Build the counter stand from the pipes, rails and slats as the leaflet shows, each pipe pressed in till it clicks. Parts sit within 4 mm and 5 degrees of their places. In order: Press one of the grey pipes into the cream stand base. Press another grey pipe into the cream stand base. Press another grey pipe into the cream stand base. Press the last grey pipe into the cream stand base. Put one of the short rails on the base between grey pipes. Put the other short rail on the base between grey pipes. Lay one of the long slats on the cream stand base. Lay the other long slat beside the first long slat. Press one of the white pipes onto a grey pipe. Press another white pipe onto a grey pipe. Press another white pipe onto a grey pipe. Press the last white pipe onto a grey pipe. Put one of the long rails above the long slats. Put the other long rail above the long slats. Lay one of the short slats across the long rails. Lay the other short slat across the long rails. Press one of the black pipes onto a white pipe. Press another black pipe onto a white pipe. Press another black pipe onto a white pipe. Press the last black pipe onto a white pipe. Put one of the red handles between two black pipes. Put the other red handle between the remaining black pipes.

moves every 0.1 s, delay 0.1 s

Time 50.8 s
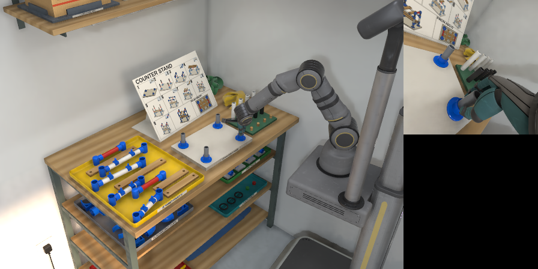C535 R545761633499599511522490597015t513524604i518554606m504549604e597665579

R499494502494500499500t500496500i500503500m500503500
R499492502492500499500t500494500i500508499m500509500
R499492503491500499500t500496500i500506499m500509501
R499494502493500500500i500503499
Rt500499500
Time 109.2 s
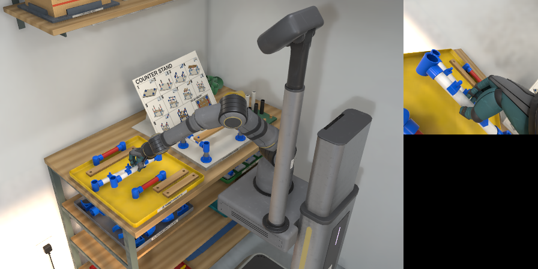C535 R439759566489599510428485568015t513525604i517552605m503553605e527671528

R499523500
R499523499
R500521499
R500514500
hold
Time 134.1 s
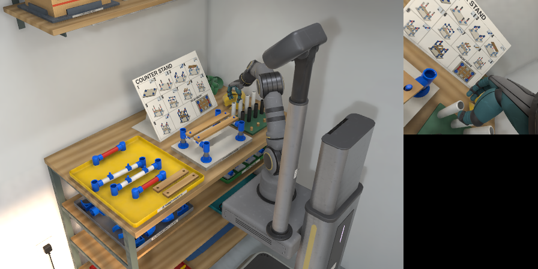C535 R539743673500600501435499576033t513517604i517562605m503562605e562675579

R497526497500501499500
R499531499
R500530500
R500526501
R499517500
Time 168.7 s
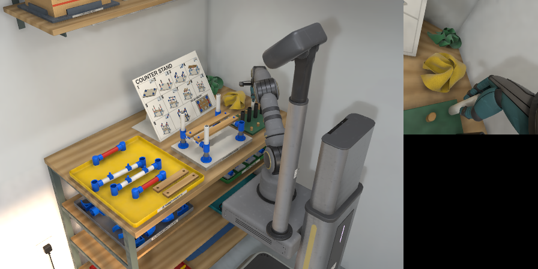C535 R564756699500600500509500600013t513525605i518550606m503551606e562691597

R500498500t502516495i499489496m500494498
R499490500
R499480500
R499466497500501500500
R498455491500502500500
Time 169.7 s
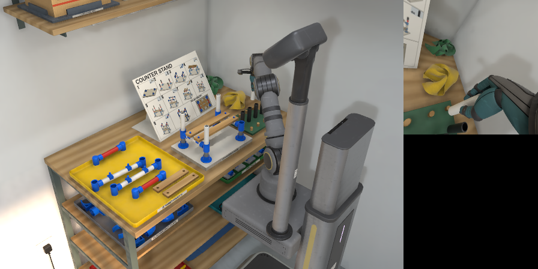C535 R561734688500600501515499599012t513526605i517549606m503551606e560677582

R479471432499508500500
R478479428499508500500
R477486425499508500500
R478495424499507500500
R478503425499507499500
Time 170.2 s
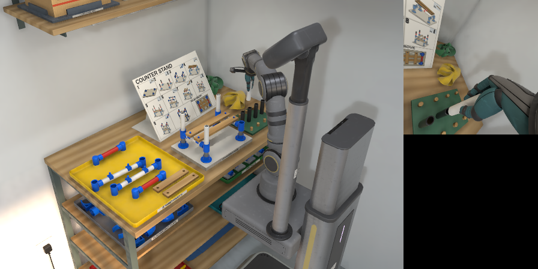C535 R553724662500600501525499597011t513526605i517549606m503551606e567666557

R479509429499507499500
R480512435499507499500
R484515448
R488517463500504500500
R493514478
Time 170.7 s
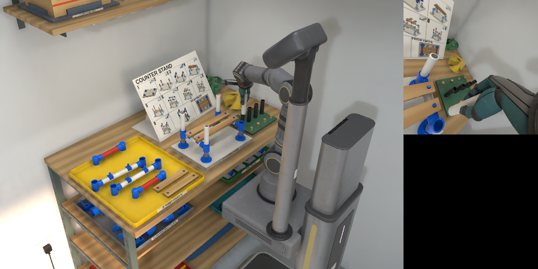C535 R546728637500600501533499594011t513526605i517549606m503551606e580665545

hold
hold
hold
hold
hold
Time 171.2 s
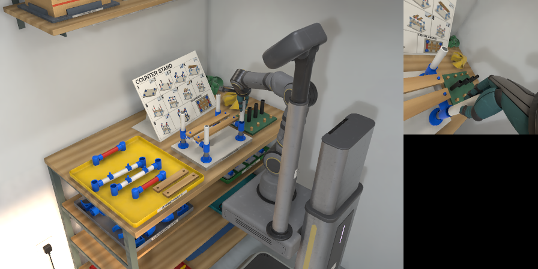C535 R545730633500600501534499594011t513526605i517549606m503551606e581665544

R500502502499500499500t501513496i500492497
R500504503t501512497i500493498m500495498
R500506504t501511497m500496498
R500507504t501510497i500494498
R500507503
R500507502t500509497
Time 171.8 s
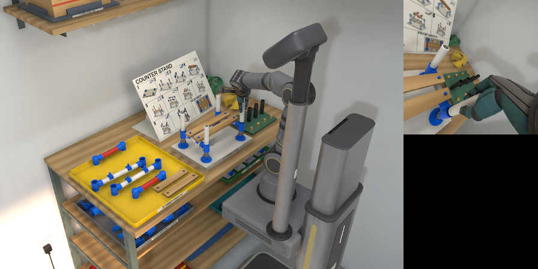C535 R545732633501600500534500594012t513526605i518549606m503551606e580665545

R500507501t500509498m501497499
R500507501i499495499
R500508501
R500508501
R500508501
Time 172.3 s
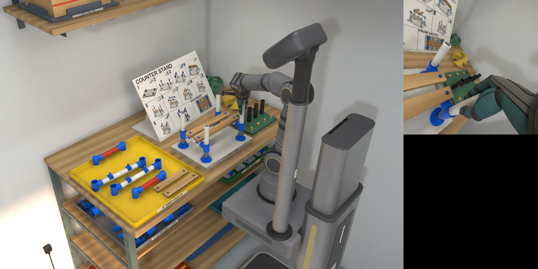C535 R545735634501600500534500594012t513525605i518549606m504551606e578665546

R499507500
R499507500
R499507501
R500507501t501508498
R500506501
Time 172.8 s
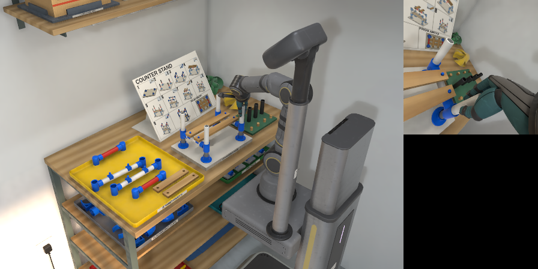C535 R544738634501600500534500594012t513525605i518549606m504551606e578665546

hold
R500500501
hold
hold
hold
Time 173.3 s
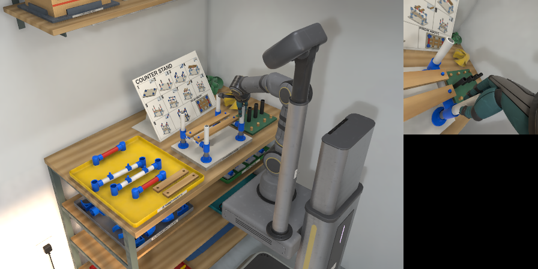C535 R545738634501600500534500594013t513525605i518549606m504551606e578665546

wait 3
R500500500t500504499i500498499m500499499
Rt500499500i500501500m500501500
R500499500
R500498500t500498500i500502500m500502500
Rt500498500i500502500m500502500
R499496500t500496500i500503500m500503500
R499488500500499499500t500493500i500511499m500508500
R499476500500497499500t500493500i500511499m500509500
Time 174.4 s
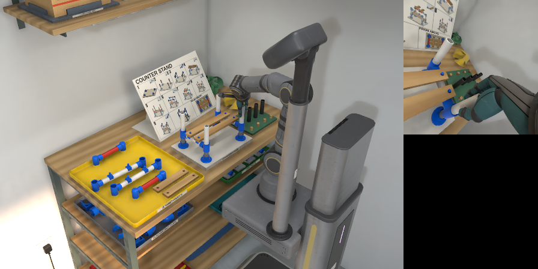C535 R545737634501600500534500594022t513520605i518554606m503556606e578665546

R498461500500493500500t500496499i500508499
R497449500500490500500
R491442495500487500500
R483441488500485500500
R468456479500484500500
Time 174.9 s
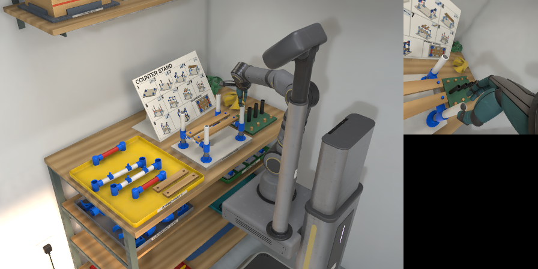C535 R542719632501600500522499597034t513516604i518562605m503563606e583666542

R455475472499484500500
R446498467499484500500
R441513465499484500500
R439522463500483500500
R439525463500484500500
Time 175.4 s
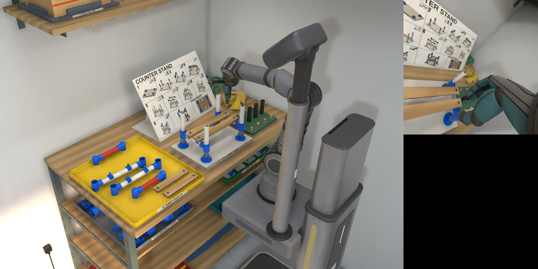C535 R523716620502600500501500600034t513516604i518562605m503563606e584666542

R440527462500483501500
R442528462499484501500
R443528461499483501500
R443528461499484501500
R442528461499484500500
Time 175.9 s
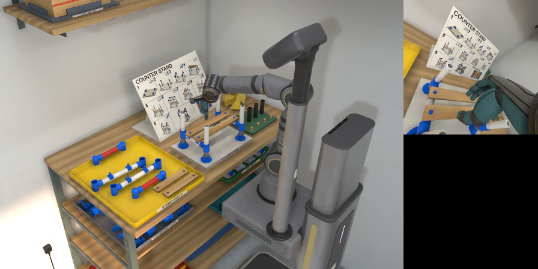C535 R503725607501600501482500598034t513516604i518562605m503563606e579665544

R441529462500483500500
R440528463500483501500
R440528463500483501500
R439528463499483501500
R437529463499484501500
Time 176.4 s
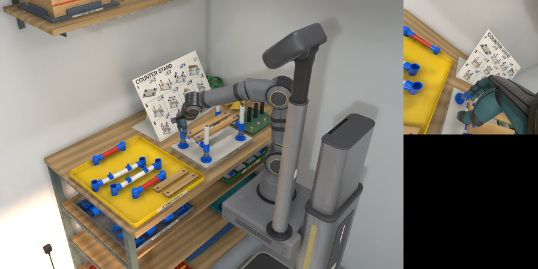C535 R479737591501600501459500591034t513516604i518562605m503563606e563666548

R437529463499484501500
R437528462499484501500
R439526462500483501500
R441526464500483501500e454520499
R444526466500484501500
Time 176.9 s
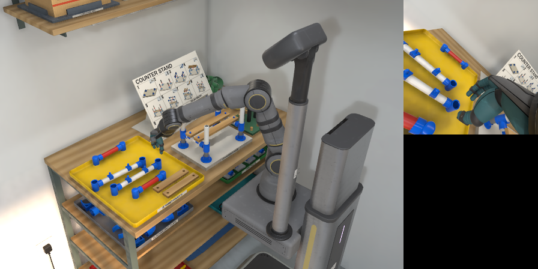C535 R455748576501600500440500580034t513516604i518562605m503563606e545671550

R447527469500485501500
R457527474500488501500
R468525480500491501500
R481518488500494501500
hold
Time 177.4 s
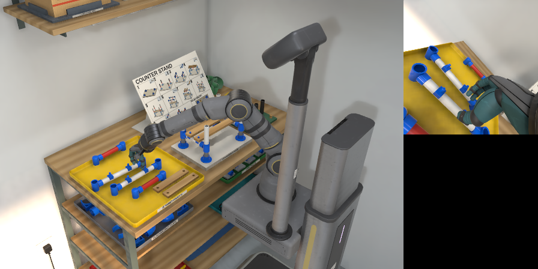C535 R439758566501600500429500570034t513516604i518562605m503563606e531680549

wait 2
R500500501
hold
R500502501
R500511502
R500521502499501500500
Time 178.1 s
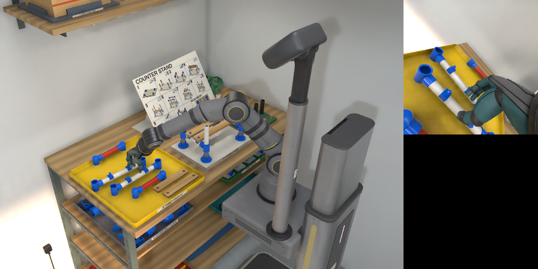C535 R438759565500600501428500569034t513516604i518562605m503563606e531680549

R500528502
R500528501
R501520500
R501512500
hold
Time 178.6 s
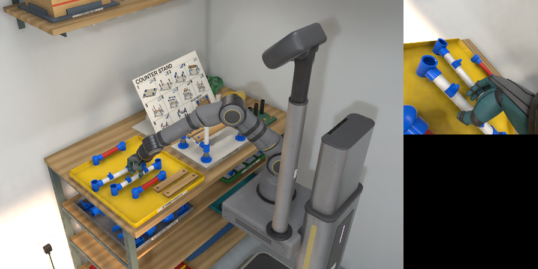C535 R438768566501600500428501570034t513516604i518562605m503563606e527683549

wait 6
R501499501
hold
hold
R500499501t500503500i500497500m500496499
R499499500t500505500i500495500m500494499
hold
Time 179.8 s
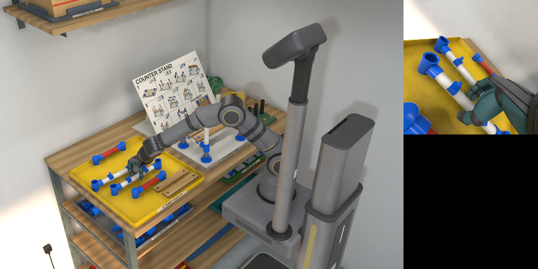C535 R438769565500600500428500570031t513517604i518561605m503561605e527684548

Rt500504500i500495500m500495500
Rt500503500i500495500m500496500
Rt500503500i500495500m500496500
Rt500503500i500495500m500496500
Rt500504500i500495500m500496500
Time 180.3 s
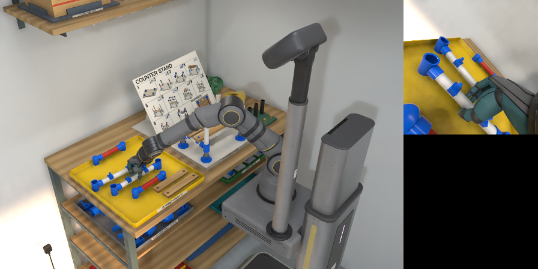C535 R438769565500600500428500570019t513522604i518554605m503554605e527684548

Rt499500500i500499500m500501500
Rt500506498i499496498m500499499
Rt501512496i499493497m500497498
Rt502516495i499490496m500495498
R501498501
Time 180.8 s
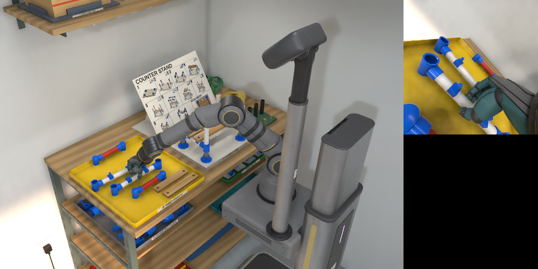C535 R438769565500600500428500570016t513524604i518552605m503553605e527684548

R500492500i500490497
R500483500
R500472500t501515496
R501466501
R501472501
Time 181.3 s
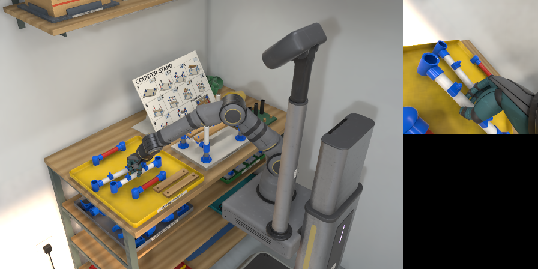C535 R438764565500600500428500570015t513524604i518552605m503553605e528683549

R501482501
hold
hold
hold
hold
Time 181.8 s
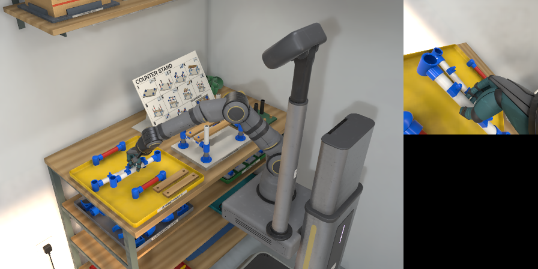C535 R438758565500600500428500570015t513525604i518552605m503553605e530680549

R503487503
R507475505
R519463510
R532458516
R544459524499500499500
R553463531
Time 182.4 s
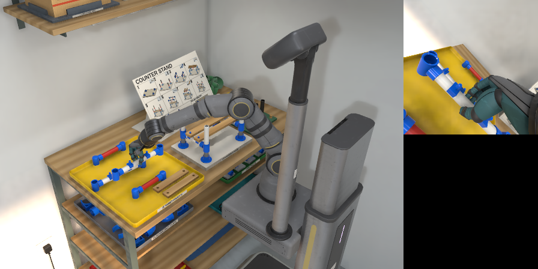C535 R443748568500600500428500570015t513525604i518552605m503553605e540674550

R560469535499501498500
R565473537
R565473540
R564471545499501498500
R560471550
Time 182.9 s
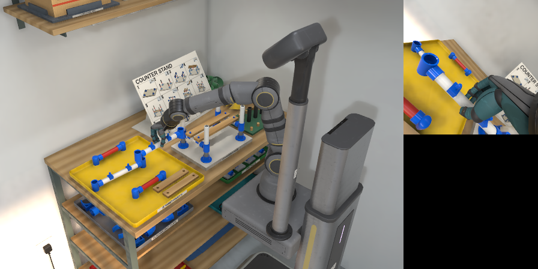C535 R466736582501600499429502570015t513525604i518552605m503553605e561666549

R556473554
R551474557499500498500
R545474560
R539474563499501498500
R533476566
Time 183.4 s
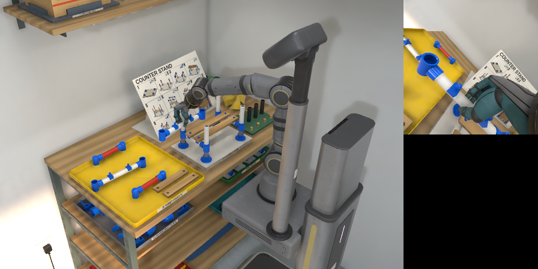C535 R486726602503600498429504570015t513525604i518552605m503553605e571665548

R530477568
R527478569
R526482568500500499500
R523489564
R518502551
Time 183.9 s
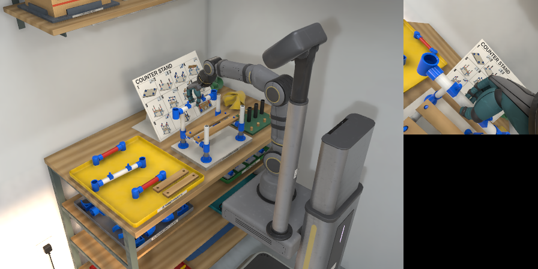C535 R496718628505600497430506571015t513525604i518552605m503553605e564666555

R513512536500501499500
R507513520
hold
hold
hold
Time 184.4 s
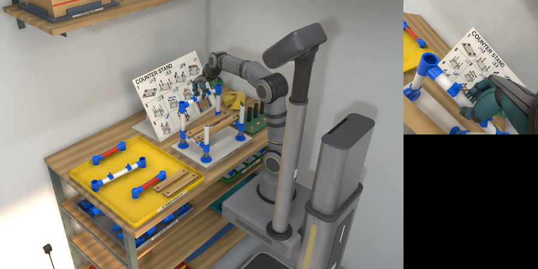C535 R500721639506600496430507571015t513525604i518552605m503553605e561667559

hold
hold
R500500499501499500500
R499500497502499501500
R499502497
R499504497t503515495
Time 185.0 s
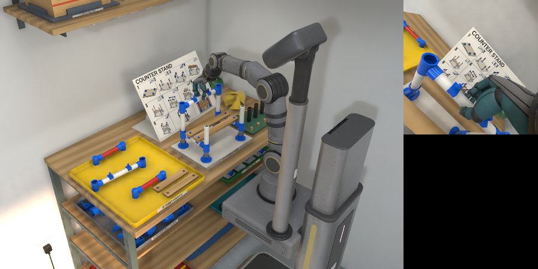C535 R500721639505600498430505571015t513525604i518552605m503553605e561667558

R500506499
R500506499
R500506500
R500505500
R500504500
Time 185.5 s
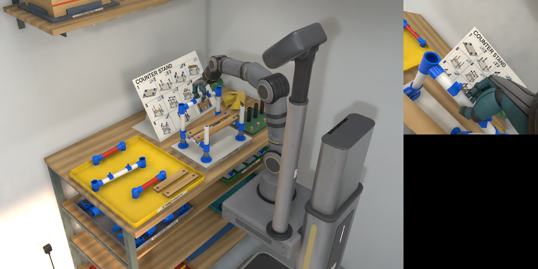C535 R500723638505600498430505571015t514525604i518552605m503553605e561667558

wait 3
R500500501
hold
R500501501
R500503501t501514495i499489496
R500505500
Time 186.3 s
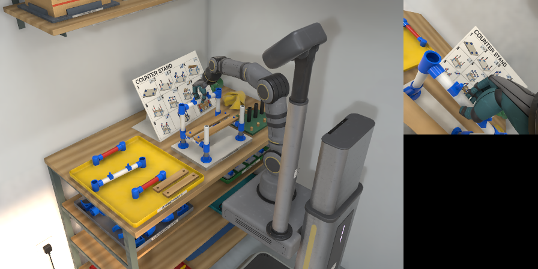C535 R500724638505600498430505571015t514525604i518552605m503553605e561667558

R500506500
R500507500
R500507500
R500506500
hold
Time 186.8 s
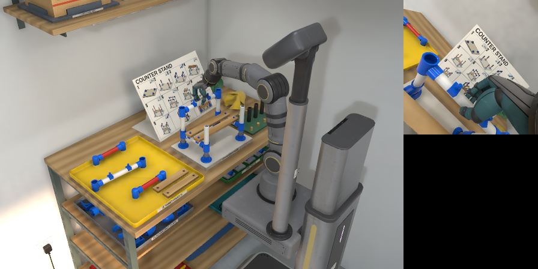C535 R500727638505600498430505571015t513524604i518551605m503553605e561667558

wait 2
Rt501511497i499492498m500497499
R500499500t500504499i500497499m500499499
Rt500499500i500501500m500501500
Rt500499500i500501500m500501500
R500498500t500498500i500502500m500502500
R499496500t500498500i500502500m500503500
R499488499t500494500i500507500m500506500
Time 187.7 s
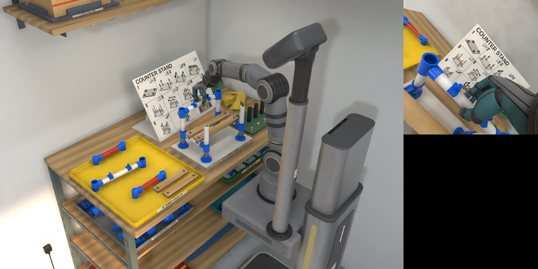C535 R500727638505600498430505571020t513522604i518554605m503555605e561667558

R496478496i500508500m500507500
R484470488
R470467478
R457475467
R450486459500501501500
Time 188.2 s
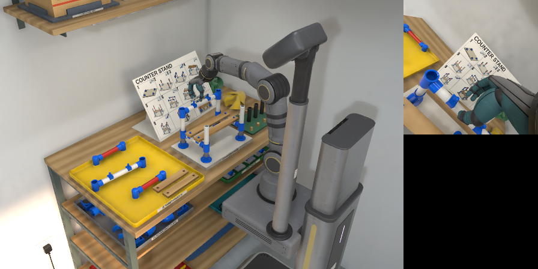C535 R493717632505600498430505571033t512517604i518562605m503562605e561667557

R446498454
R445505451
R444509450501501501500
R444512449
R444515450501501501500
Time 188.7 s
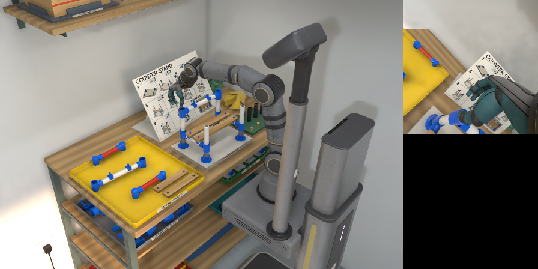C535 R472718614504600499431504572033t512517604i518562605m503562605e556668555

R445519450500501502500
R445524451500501502500
R446528451
R447530452500501501500
R447530452500501501500
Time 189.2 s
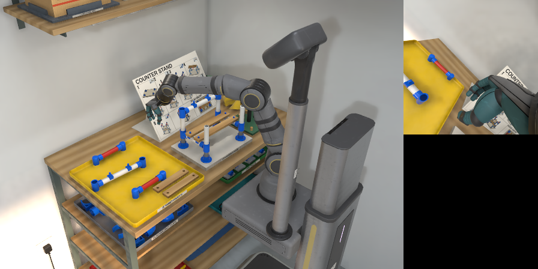C535 R454726597503600499432503573033t512517604i518562605m503562605e547671554

R447531454
R446533455501501502500
R447536457
R450540458
R456545463
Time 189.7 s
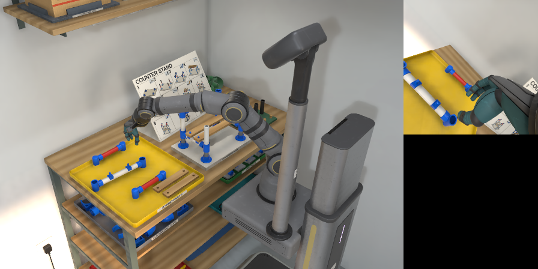C535 R433739579502600500433502574033t512517604i518562605m503562605e530681550

R464548468500501502500
R475547478
R484541487
R492528494
hold
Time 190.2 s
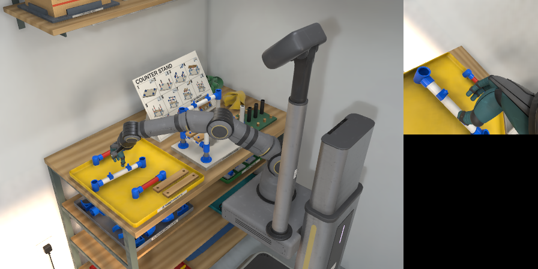C535 R421757569501600500433501575033t512517604i518562605m503562605e517696545

R499506500
hold
hold
R501500501
hold
hold
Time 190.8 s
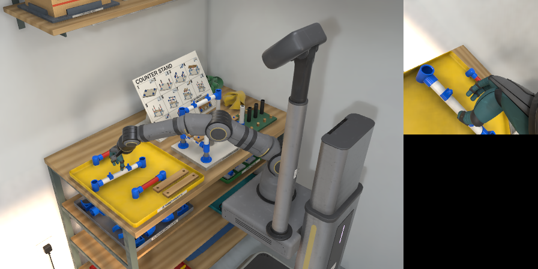C535 R421759568500600500433500575033t512517604i518562605m503562605e517696545

R500510503
R498521504501500500500
R499528504
R499528503
R500520501
hold
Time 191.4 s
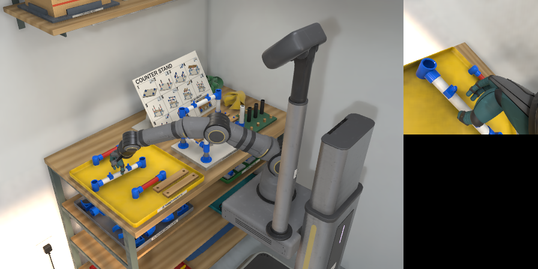C535 R420766569500600501433500575033t512517604i518562605m503562605e515700545

hold
hold
hold
hold
R501501501t500504501i499495500m500496501
R500502501
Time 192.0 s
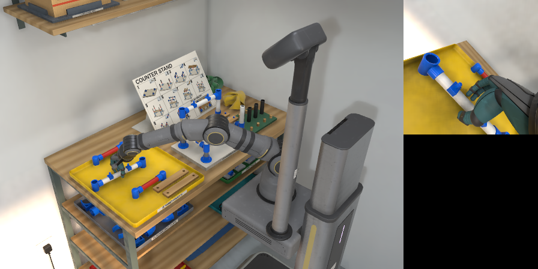C535 R420768569500600501433500575032t512517604i518561605m503562605e515700545

Rt500504500i500495500m500496500
R500501501t500505500i500494500m500494500
Rt500505500i500495500m500494500
Ri500494500
Rt500504500i500494500m500494500
